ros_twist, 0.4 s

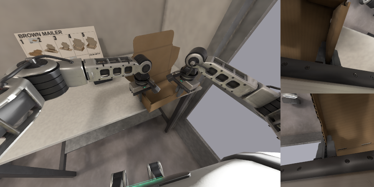R 402 -283 901, 4 1 -100, 95 29 4, 3. L 433 -92 875, 0 0 -100, -29 96 0, 9. Base. Head -12 48. Camera 116 -16 1276, 66 -14 -74, -21 -98 0

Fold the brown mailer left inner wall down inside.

right_twist: {linear: {x: 0.000, y: 0.000, z: 0.000}, angular: {x: 0.00, y: 0.00, z: 0.00}}
right_gripper: {position: 0.000}
left_twist: {linear: {x: 0.000, y: 0.000, z: 0.010}, angular: {x: 0.00, y: 0.00, z: 0.00}}
left_gripper: {position: 0.005}
cmd_vel: {linear: {x: 0.000, y: 0.000}, angular: {z: 0.000}}
head: {pan: 0.00, tilt: 0.00}
